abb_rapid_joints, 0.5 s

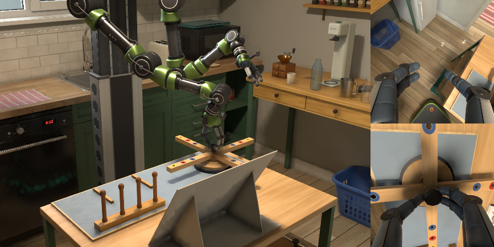R joints -35 44 36 12 -108 26, 557 123 105, 16 2 -99, 97 17 16, 27, tips 0 -22 145, 12 21 146, -12 22 146. L joints 45 -2 133 44 -97 90, 447 465 313, 45 36 -82, 62 -78 0, 49, tips 0 34 145, 12 -33 147, -12 -32 146. Torso joints 786. Base. Camera 1963 -979 847, -78 53 -34, 56 83 0
T_ROB_R: MoveAbsJ [-34.6,43.7,36.4,12.5,-108.1,25.8], vmax, fine, tool0;
T_ROB_R: g_MoveTo 26.9;
T_ROB_R: Set_thumb [0.0,-22.5,144.9];
T_ROB_R: Set_index [11.5,21.1,146.1];
T_ROB_R: Set_middle [-11.5,22.0,146.1];
T_ROB_L: MoveAbsJ [44.7,-1.9,132.6,44.0,-97.4,90.0], vmax, fine, tool0;
T_ROB_L: g_MoveTo 49.0;
T_ROB_L: Set_thumb [0.0,33.5,145.1];
T_ROB_L: Set_index [11.5,-32.6,146.8];
T_ROB_L: Set_middle [-11.5,-32.5,146.3];
Set_torso [785.9];
Set_base [0.0,0.0,0.0];

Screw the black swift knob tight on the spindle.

T_ROB_R: MoveAbsJ [-32.4,34.6,52.8,30.9,-85.6,91.5], vmax, fine, tool0;
T_ROB_R: g_MoveTo 12.0;
T_ROB_R: Set_thumb [0.0,-8.3,140.1];
T_ROB_R: Set_index [11.5,12.5,143.4];
T_ROB_R: Set_middle [-11.5,12.4,143.2];
T_ROB_L: MoveAbsJ [44.7,-2.0,132.7,44.0,-97.3,90.0], vmax, fine, tool0;
T_ROB_L: g_MoveTo 49.3;
T_ROB_L: Set_thumb [0.0,33.7,145.1];
T_ROB_L: Set_index [11.5,-32.5,146.7];
T_ROB_L: Set_middle [-11.5,-32.4,146.2];
Set_base [0.1,-0.1,0.0];
